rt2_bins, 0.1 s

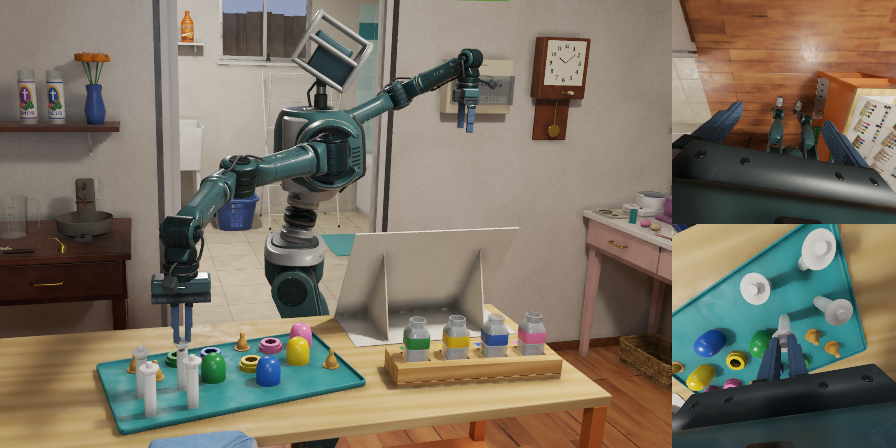R -258 -729 123, 0 0 -100, -99 -14 0, 11. L 494 176 448, 0 0 -100, 0 -100 0, 110. Base. Camera -48 -2036 689, 6 97 -25, 100 -6 3

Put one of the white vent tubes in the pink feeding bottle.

0 128 128 146 128 128 128 255 128 128 128 128 128 128 0 128 128 128
